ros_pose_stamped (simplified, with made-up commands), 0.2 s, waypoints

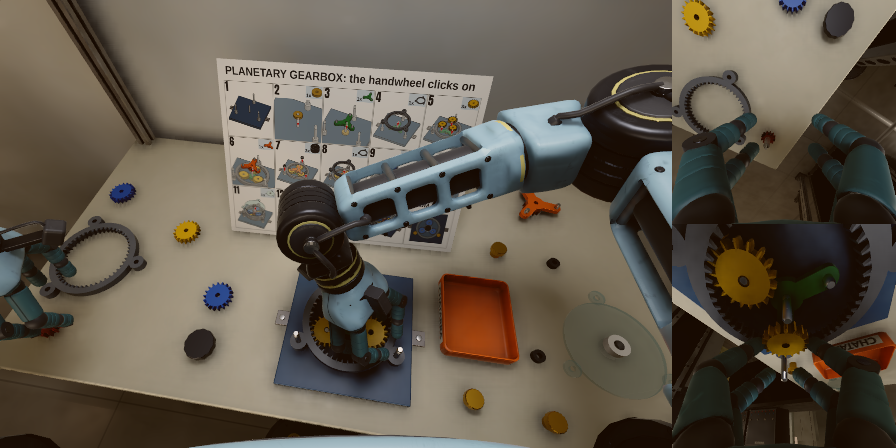R 251 -63 72, -30 -39 -87, 79 -61 0, 42, tips 19 -27 131, 19 31 131, -19 17 129, -19 -17 129. L 292 368 135, 0 0 -100, -94 -34 0, 56, tips 18 36 131, 19 -36 131, -19 -36 131, -19 36 131. Base. Head -1 56. Camera 124 1 539, 56 -1 -83, -2 -100 0
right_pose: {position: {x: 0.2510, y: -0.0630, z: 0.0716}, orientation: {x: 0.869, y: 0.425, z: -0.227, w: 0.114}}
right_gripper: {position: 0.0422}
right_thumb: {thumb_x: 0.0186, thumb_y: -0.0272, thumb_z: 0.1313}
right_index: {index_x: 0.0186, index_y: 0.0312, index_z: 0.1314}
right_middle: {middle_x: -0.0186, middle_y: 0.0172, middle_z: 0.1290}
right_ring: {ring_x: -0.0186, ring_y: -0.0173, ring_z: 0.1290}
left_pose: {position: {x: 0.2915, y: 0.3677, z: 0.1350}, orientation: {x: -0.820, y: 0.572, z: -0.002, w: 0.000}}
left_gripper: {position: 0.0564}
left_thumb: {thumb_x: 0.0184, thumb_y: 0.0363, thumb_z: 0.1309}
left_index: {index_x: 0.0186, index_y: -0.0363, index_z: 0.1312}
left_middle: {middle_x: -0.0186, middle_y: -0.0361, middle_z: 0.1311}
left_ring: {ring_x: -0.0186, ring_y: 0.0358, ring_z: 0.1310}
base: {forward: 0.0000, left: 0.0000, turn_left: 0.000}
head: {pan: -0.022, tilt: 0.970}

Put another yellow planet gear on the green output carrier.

right_pose: {position: {x: 0.2510, y: -0.0631, z: 0.0642}, orientation: {x: 0.868, y: 0.427, z: -0.227, w: 0.114}}
right_gripper: {position: 0.0272}
right_thumb: {thumb_x: 0.0186, thumb_y: -0.0194, thumb_z: 0.1299}
right_index: {index_x: 0.0186, index_y: 0.0189, index_z: 0.1292}
right_middle: {middle_x: -0.0186, middle_y: 0.0176, middle_z: 0.1291}
right_ring: {ring_x: -0.0186, ring_y: -0.0176, ring_z: 0.1291}
left_pose: {position: {x: 0.2916, y: 0.3674, z: 0.1351}, orientation: {x: -0.820, y: 0.572, z: -0.002, w: 0.001}}
left_gripper: {position: 0.0561}
left_thumb: {thumb_x: 0.0184, thumb_y: 0.0365, thumb_z: 0.1315}
left_index: {index_x: 0.0186, index_y: -0.0364, index_z: 0.1314}
left_middle: {middle_x: -0.0186, middle_y: -0.0356, middle_z: 0.1313}
left_ring: {ring_x: -0.0186, ring_y: 0.0355, ring_z: 0.1312}
base: {forward: 0.0000, left: 0.0001, turn_left: 0.000}
